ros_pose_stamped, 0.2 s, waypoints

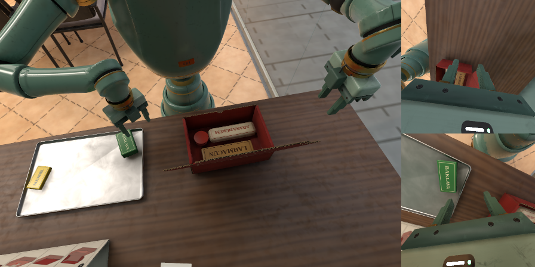R 335 -223 922, 0 0 -100, -44 90 0, 70. L 521 285 1041, -4 1 -100, 99 -14 -4, 43. Base. Camera 750 -112 1482, -49 11 -86, 31 95 -5
right_pose: {position: {x: 0.3350, y: -0.2233, z: 0.9224}, orientation: {x: -0.226, y: 0.974, z: 0.002, w: 0.002}}
right_gripper: {position: 0.0698}
left_pose: {position: {x: 0.5210, y: 0.2849, z: 1.0413}, orientation: {x: -0.755, y: -0.655, z: 0.012, w: 0.018}}
left_gripper: {position: 0.0429}
base: {forward: 0.0000, left: 0.0000, turn_left: 0.000}

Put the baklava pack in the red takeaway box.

right_pose: {position: {x: 0.3266, y: -0.2562, z: 0.9126}, orientation: {x: -0.166, y: 0.986, z: 0.001, w: 0.001}}
left_pose: {position: {x: 0.5210, y: 0.2848, z: 1.0413}, orientation: {x: -0.755, y: -0.655, z: 0.012, w: 0.019}}
base: {forward: 0.0001, left: -0.0002, turn_left: 0.000}
